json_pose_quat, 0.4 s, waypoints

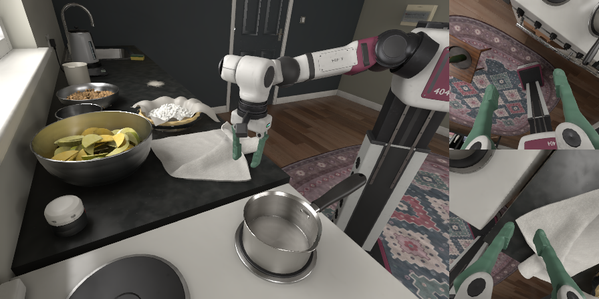R 401 -523 68, 0 -1 -100, -30 -95 1, 38. L 527 -20 307, 0 0 -100, 0 -100 0, 100. Camera 906 -442 398, -82 -23 -52, -30 95 5
{"right": {"position": [0.401, -0.523, 0.068], "rotation": [0.003, 0.988, -0.154, 0.001], "gripper": 0.038}, "left": {"position": [0.527, -0.020, 0.307], "rotation": [0.000, -1.000, 0.000, -0.001], "gripper": 0.100}}

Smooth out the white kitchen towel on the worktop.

{"right": {"position": [0.402, -0.517, 0.017], "rotation": [-0.002, 0.985, -0.170, -0.002]}, "left": {"position": [0.527, -0.021, 0.306], "rotation": [0.000, -1.000, 0.000, 0.000]}}
